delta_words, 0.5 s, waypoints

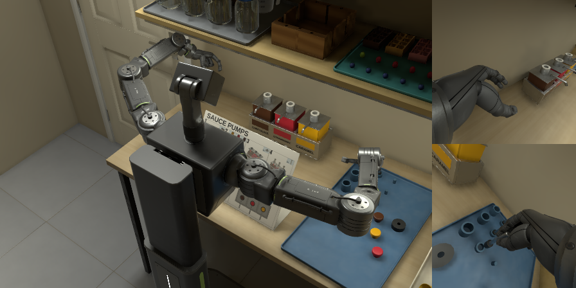R 461 1270 1233, 1 100 0, 46 0 89, 0, tips 12 33 105, 20 47 106, 5 41 105, -8 36 48, -18 34 44. L -81 1148 1777, 39 77 -51, -80 0 -60, 49, tips 13 -8 104, 20 -70 106, 5 -70 106, -8 -34 55, -18 -33 50. Base. Camera 1391, -4 66 75, 100 6 0

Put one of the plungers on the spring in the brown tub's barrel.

R left 63 up 70 away 38 ccw 7t501507498i499494499m500499499r500500500l500500500 L right 0 close 1t500501500i500500500m500500500l500500500 B500500500
